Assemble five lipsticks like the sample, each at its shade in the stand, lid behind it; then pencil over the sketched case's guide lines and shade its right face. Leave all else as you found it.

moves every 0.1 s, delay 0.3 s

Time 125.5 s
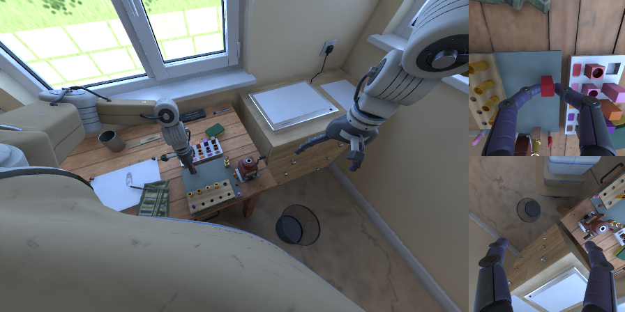C558 R566594306500600500408500538126t500426646i500574647e600514267 L454655332500600500463500593016t500518645i500485645e408563320

L501476499
L499478500e500481506
L493485510499500500500e498479505
L486491521
L484495526
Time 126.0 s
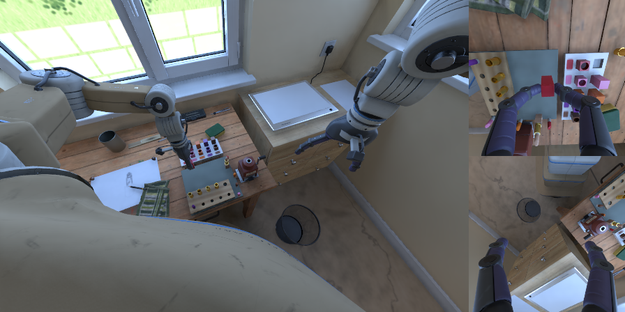C558 R566594306500600500408500538126t500426646i500574647e600514268 L454645333500600501463499593016t500518645i500485645e407554323

L483497526
L482498527
L483499527501501500500
L483499526
L484499524
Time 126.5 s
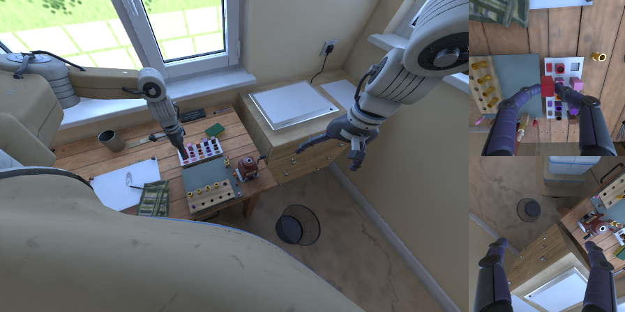C558 R566593306500600500408500538126t500426646i500574647e600514267 L447640345500600499463501593016t500518645i500485645e404547323

L487505519
L491513513
L496519506
L499519501
L500513498
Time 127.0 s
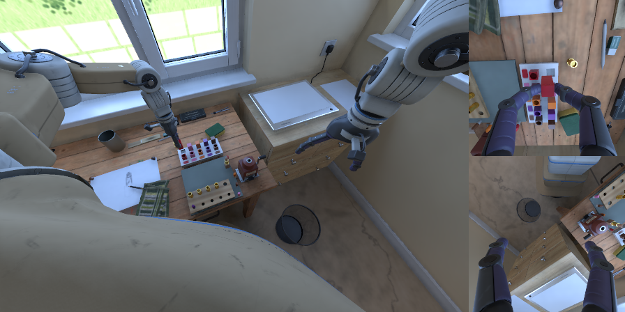C558 R566593306500600500408500538126t500426646i500574647e600514267 L438642358500600500464501593016t500518645i500485645e405547324

L500505498
L501501498
L501501498
L501501498
L501501498
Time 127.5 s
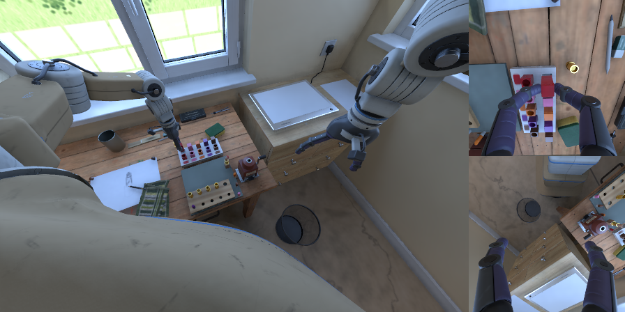C559 R566593306500600500408500538126t500426646i500574647e600514267 L437650359500600500464500593016t500518645i500485645e408551324

L500501498
L500501498
Lt500487495i500516494
hold
hold
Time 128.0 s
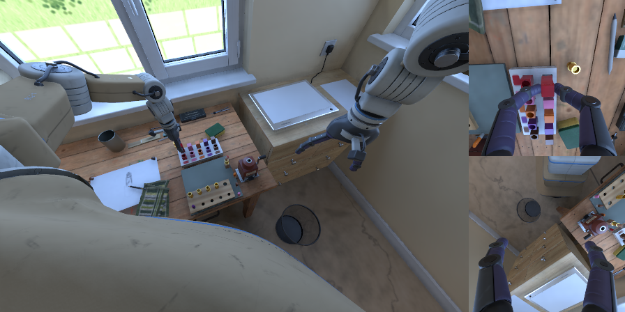C558 R566593306500600500408500538126t500426646i500574647e600514267 L437651359500600500464500593016t500518645i500485645e408552324

L500498499
L500498500500501500500
L501499500
L501500499
L501500499
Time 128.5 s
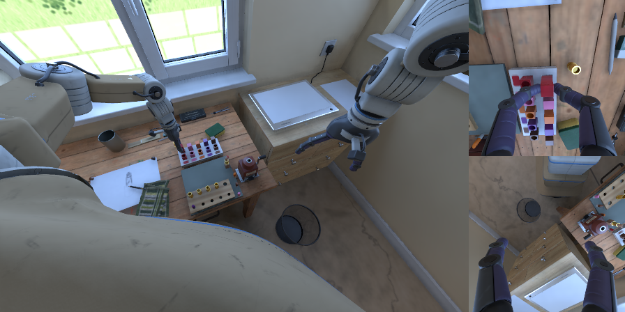C558 R566593306500600500408500538126t500426646i500574647e600514267 L437651359500600500464500593016t500517645i500485646e408552324

L500501499
L500501499
L501501498
L501498499
hold
